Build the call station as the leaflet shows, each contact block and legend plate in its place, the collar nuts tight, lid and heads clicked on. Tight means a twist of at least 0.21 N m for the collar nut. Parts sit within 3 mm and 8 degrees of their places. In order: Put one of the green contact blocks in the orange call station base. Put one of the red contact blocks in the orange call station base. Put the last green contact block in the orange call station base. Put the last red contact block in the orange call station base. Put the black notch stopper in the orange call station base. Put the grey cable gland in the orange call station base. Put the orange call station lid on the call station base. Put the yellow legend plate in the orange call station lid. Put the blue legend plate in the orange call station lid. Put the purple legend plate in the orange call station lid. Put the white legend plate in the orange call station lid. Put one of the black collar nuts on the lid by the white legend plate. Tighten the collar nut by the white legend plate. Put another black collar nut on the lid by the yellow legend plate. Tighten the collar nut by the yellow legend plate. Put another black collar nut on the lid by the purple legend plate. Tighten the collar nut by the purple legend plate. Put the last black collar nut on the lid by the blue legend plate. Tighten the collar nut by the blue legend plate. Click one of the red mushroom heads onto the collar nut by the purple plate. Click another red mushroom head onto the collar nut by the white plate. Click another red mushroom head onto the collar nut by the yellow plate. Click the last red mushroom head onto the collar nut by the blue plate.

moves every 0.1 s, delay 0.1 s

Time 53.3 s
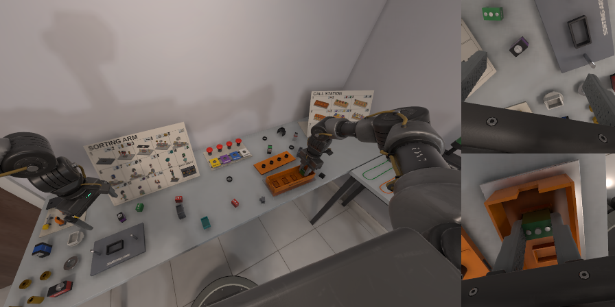C545 R601671384500600500536500407029e613564336 L387639318500600500480500402110e360537274

R500505500
R500504500
R500500500
hold
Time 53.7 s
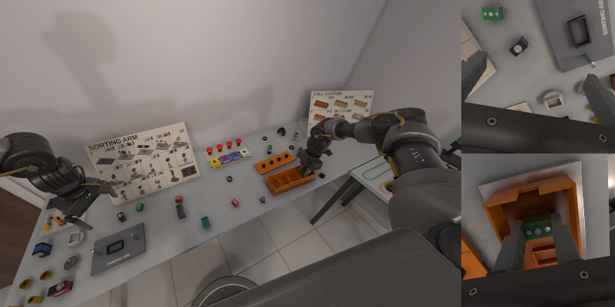C545 R601672384500600500536500407029e613566336 L387639319500600500480500402110e360537274

hold
hold
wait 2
R500500500500500500510
R500500500500500500508
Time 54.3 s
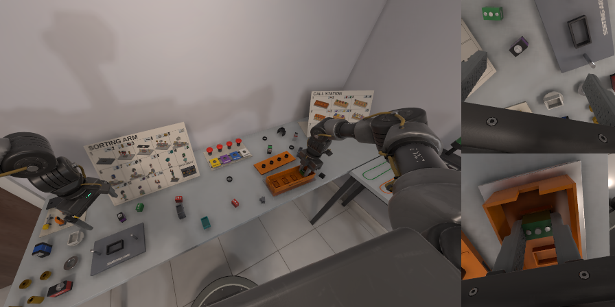C545 R601672384500600500536500407029e613565336 L387639318500600500480500402110e360537274

hold
hold
R500497500
R500487499
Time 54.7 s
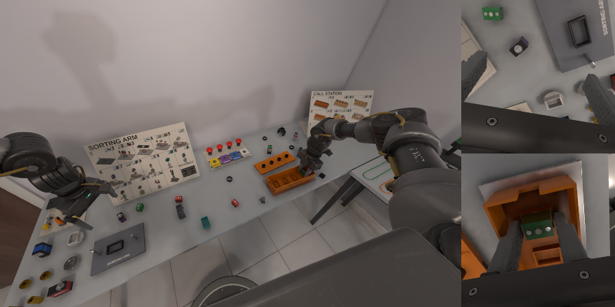C545 R601672384500600500536500407037e613565336 L387639318500600500480500402110e360537274

R498475499
R491464496501499500500
R480462491500498500500
R466476484500496500500
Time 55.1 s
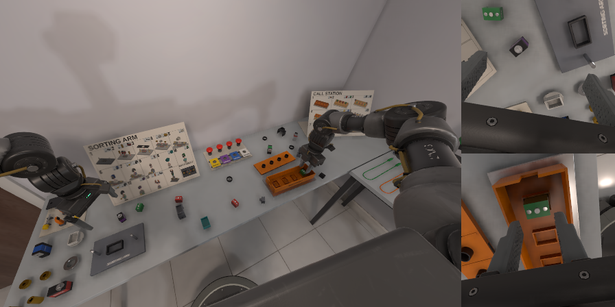C545 R598661383500600501537501407037e616560334 L387639318500600500480500402110e360537274

R454491480500495500500
R449499477499495500500e488497508
R448500476499495500500e483496512
R448500476500494500500
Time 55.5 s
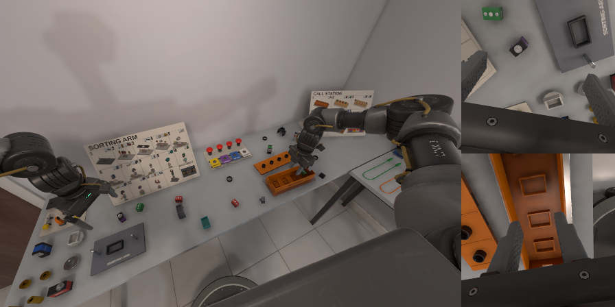C545 R582657376500600500542501409037e615556335 L387639318500600500480500402110e360537274

R448500476500494500500
R448500476499495500500
R449500477499495500500
R448501477500495500500
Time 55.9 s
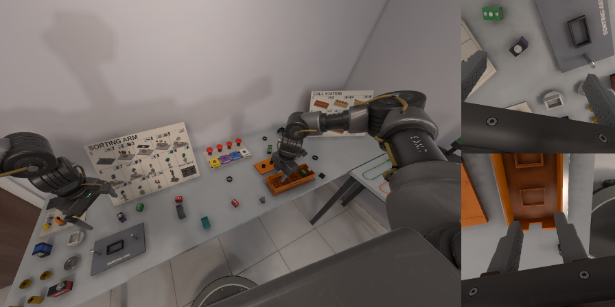C545 R558657365500600500550500413037e606556341 L387639318500600500480500402110e360537274

R448501476500495500500e462501515
R448500476500495501500e460501514
R448499476500494501500e456502513
R448499476500494500500
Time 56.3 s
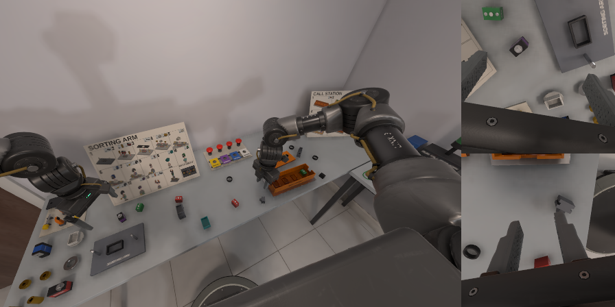C545 R536657356500600501556501417037e590557347 L387639318500600500480500402110e360537274

R449500477500495500500
R451503477499495500500
R456506479500495500500
R468509485500497500500
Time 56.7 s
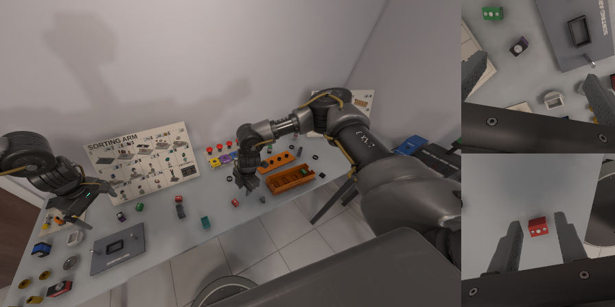C545 R515657347500600500562500422037e571559351 L387638318500600500480500402110e360537274

R480511491500498500500
R490508496
hold
hold
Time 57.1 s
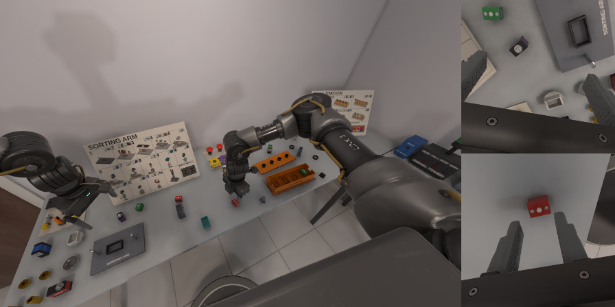C545 R507660343501600500564500423037e560563351 L387639318500600500480500402110e360537274

hold
R501509499500499501508
R501519499e500510499
R501526499499499500500
